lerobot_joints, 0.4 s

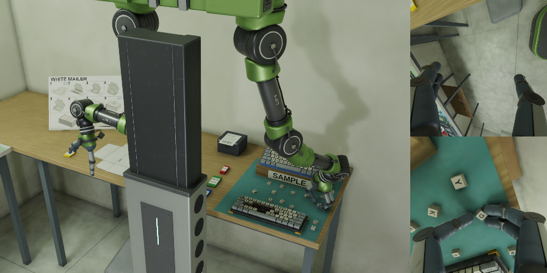R joints 35 13 50 41 -77 63, 443 -384 804, 0 0 -100, -38 -92 0, 16, tips 0 -17 129, 12 17 130, -12 16 130. L joints 91 -14 112 -13 -115 -18, 47 524 977, -4 36 -93, -27 -90 -33, 126, tips 0 75 145, 12 -74 147, -12 -74 147. Torso joints 833. Base. Camera -1126 -686 1933, 78 42 -47, 47 -88 0
{"right_j1.pos": 34.5, "right_j2.pos": 12.7, "right_j3.pos": 49.8, "right_j4.pos": 40.6, "right_j5.pos": -76.5, "right_j6.pos": 63.2, "right_grip.pos": 13, "right_thumb_x.pos": 0.0, "right_thumb_y.pos": -16.6, "right_thumb_z.pos": 129.3, "right_index_x.pos": 11.5, "right_index_y.pos": 17.2, "right_index_z.pos": 130.0, "right_middle_x.pos": -11.5, "right_middle_y.pos": 16.5, "right_middle_z.pos": 130.2, "left_j1.pos": 91.4, "left_j2.pos": -14.5, "left_j3.pos": 111.7, "left_j4.pos": -13.4, "left_j5.pos": -114.6, "left_j6.pos": -18.0, "left_grip.pos": 100, "left_thumb_x.pos": 0.0, "left_thumb_y.pos": 75.2, "left_thumb_z.pos": 145.4, "left_index_x.pos": 11.5, "left_index_y.pos": -74.1, "left_index_z.pos": 146.5, "left_middle_x.pos": -11.5, "left_middle_y.pos": -74.1, "left_middle_z.pos": 146.5, "t1.pos": 833.5, "forward.pos": 0.0, "left.pos": 0.0, "turn_left.pos": 0.0}

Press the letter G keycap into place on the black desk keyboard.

{"right_j1.pos": 34.5, "right_j2.pos": 12.7, "right_j3.pos": 49.8, "right_j4.pos": 40.6, "right_j5.pos": -76.5, "right_j6.pos": 63.2, "right_grip.pos": 3, "right_thumb_x.pos": 0.0, "right_thumb_y.pos": -9.4, "right_thumb_z.pos": 129.5, "right_index_x.pos": 11.5, "right_index_y.pos": 10.3, "right_index_z.pos": 130.5, "right_middle_x.pos": -11.5, "right_middle_y.pos": 10.4, "right_middle_z.pos": 130.3, "left_j1.pos": 91.4, "left_j2.pos": -14.5, "left_j3.pos": 111.7, "left_j4.pos": -13.4, "left_j5.pos": -114.6, "left_j6.pos": -18.0, "left_grip.pos": 100, "left_thumb_x.pos": 0.0, "left_thumb_y.pos": 75.2, "left_thumb_z.pos": 145.4, "left_index_x.pos": 11.5, "left_index_y.pos": -74.1, "left_index_z.pos": 146.5, "left_middle_x.pos": -11.5, "left_middle_y.pos": -74.1, "left_middle_z.pos": 146.5, "t1.pos": 833.5, "forward.pos": 0.1, "left.pos": 0.0, "turn_left.pos": 0.0}
